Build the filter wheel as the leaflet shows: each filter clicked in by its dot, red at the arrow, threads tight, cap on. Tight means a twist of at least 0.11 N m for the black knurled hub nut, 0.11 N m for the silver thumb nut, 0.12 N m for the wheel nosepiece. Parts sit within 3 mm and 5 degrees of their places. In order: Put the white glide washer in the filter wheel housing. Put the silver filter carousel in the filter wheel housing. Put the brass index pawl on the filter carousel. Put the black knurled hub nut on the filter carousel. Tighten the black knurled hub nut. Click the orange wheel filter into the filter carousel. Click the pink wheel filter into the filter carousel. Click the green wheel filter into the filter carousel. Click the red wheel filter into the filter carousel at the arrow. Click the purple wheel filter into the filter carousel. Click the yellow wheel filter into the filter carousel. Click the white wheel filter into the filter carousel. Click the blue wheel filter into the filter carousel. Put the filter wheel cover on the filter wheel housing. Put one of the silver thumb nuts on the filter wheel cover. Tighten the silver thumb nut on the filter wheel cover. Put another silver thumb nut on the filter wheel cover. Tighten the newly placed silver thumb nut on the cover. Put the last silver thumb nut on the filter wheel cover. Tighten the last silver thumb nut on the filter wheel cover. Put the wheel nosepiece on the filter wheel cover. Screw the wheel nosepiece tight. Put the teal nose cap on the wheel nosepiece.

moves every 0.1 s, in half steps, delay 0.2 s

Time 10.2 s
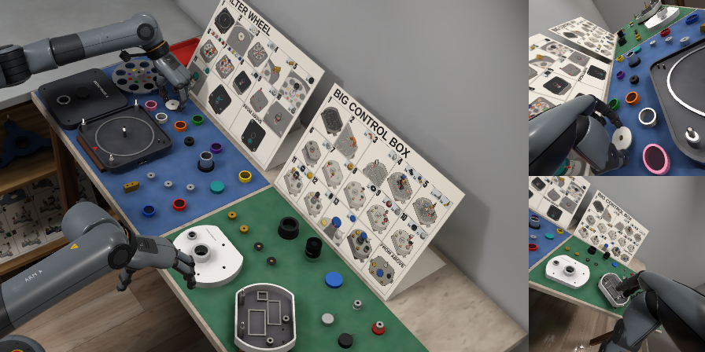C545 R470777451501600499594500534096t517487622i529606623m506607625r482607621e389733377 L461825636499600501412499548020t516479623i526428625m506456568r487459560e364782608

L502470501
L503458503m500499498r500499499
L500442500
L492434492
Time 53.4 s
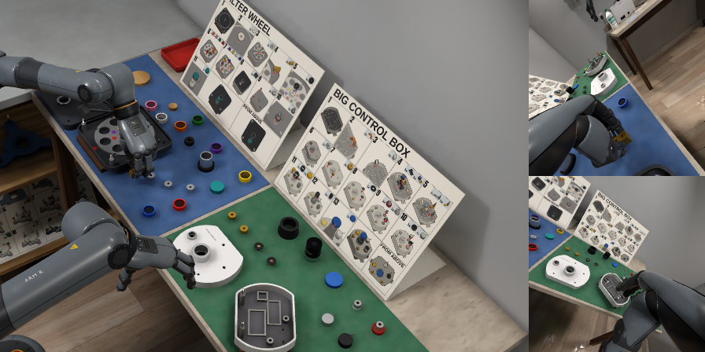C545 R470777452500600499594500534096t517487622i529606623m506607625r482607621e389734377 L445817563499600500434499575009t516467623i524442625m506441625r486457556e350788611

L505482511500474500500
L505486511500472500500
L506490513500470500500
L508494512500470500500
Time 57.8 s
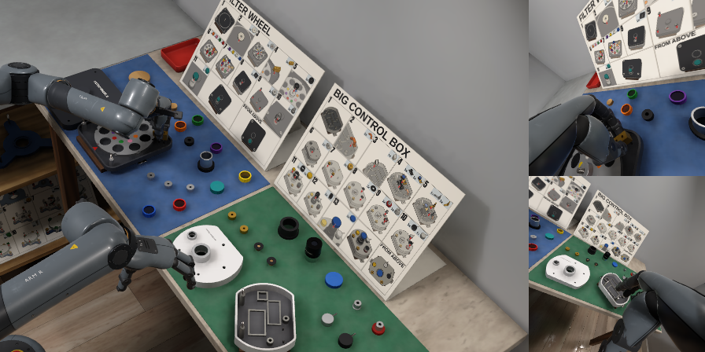C545 R470777451500600499594500534096t517487622i529606623m506607625r482607621e389734377 L457815594500600499487499401009t517467624i524442625m506441625r486457556e370790601

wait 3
L499500498
hold
L498502499t501491497m500502499
hold
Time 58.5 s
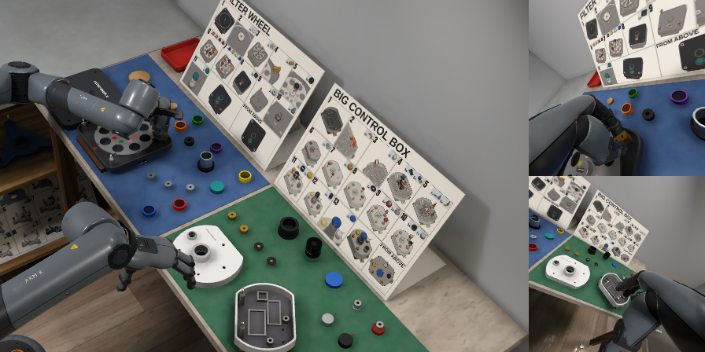C545 R470777452500600499594500534096t517487622i529606623m506607625r482607621e389734377 L456815594500600499488499401009t517467624i524442625m506441625r486457556e370790601

hold
L500502500
hold
L500504500
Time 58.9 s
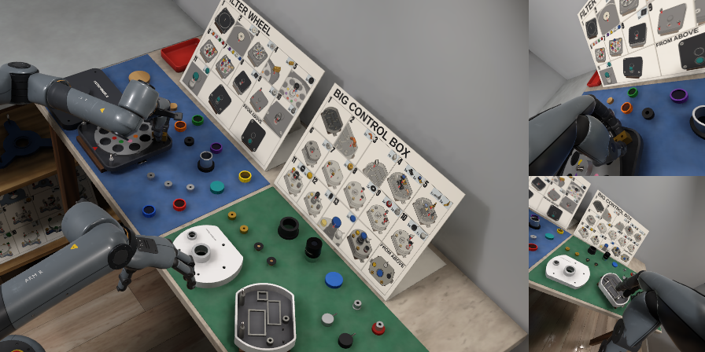C545 R470777452500600499594500534096t517487622i529606623m506607625r482607621e389734377 L456816594500600499488499401009t516467623i525442625m506441625r486457556e370790601

L500504500
L500504500
L500504500
L500506500
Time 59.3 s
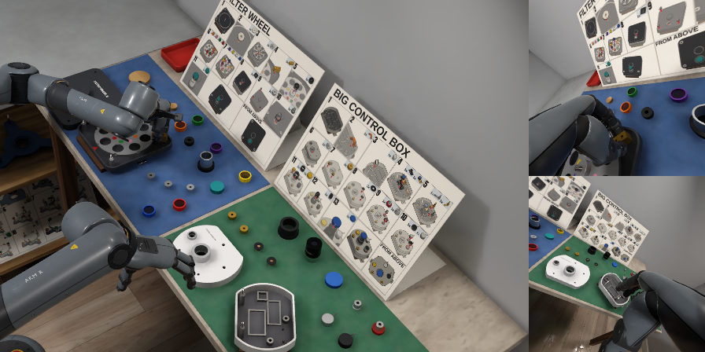C545 R470777452500600499594500534096t517487622i529606623m506607625r482607621e389734377 L456817594500600499488499401009t516467623i525442625m506441625r486457556e370790601

L498506501
L498504501
L500504500
L499504498
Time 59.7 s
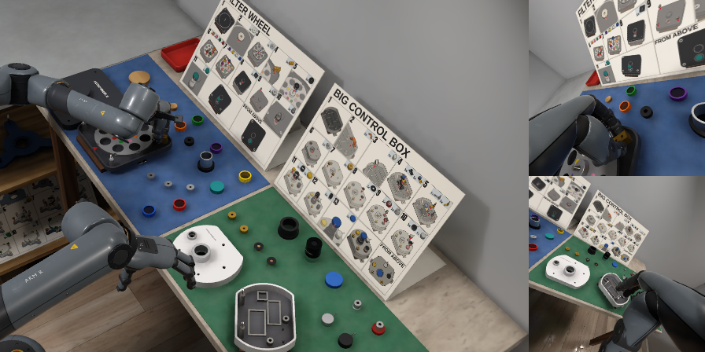C545 R470777452500600499594500534096t517487622i529606623m506607625r482607621e389734377 L456818594500600499488499401009t516467623i525442625m506441625r486457556e370791601

L499504498
hold
L500504500
hold
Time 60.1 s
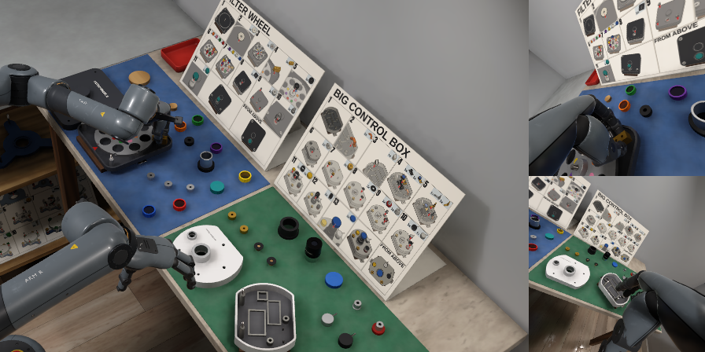C545 R470777452500600499594500534096t517487622i529606623m506607625r482607621e389734377 L456819594500600499488499401009t516467623i525442625m506441625r486457556e370791601

L500502500
L500502500
hold
hold
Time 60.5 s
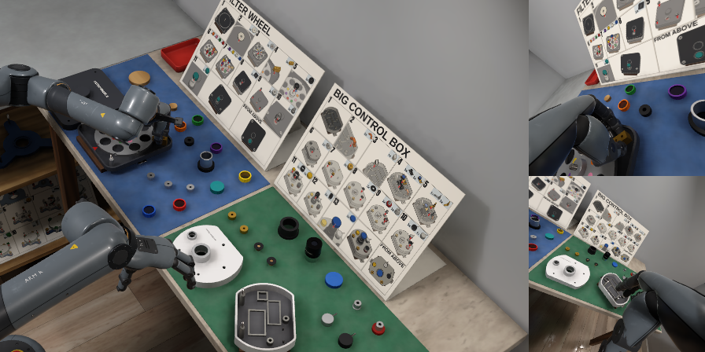C545 R470777452501600499594500534096t517487622i529606623m506607625r482607621e389734377 L456819594500600499488499401009t516467623i525442625m506441625r486457556e370791601

Lt501496499i500502500m500502500
Lt500501500i500501500m500500501
Li500499500m500499500
Lt500501500i500498499m500498499
Lt500502500i500498500m500497499
Lt500503500i500497500m500497500
Lt500503500i500496500m500497500r500500501
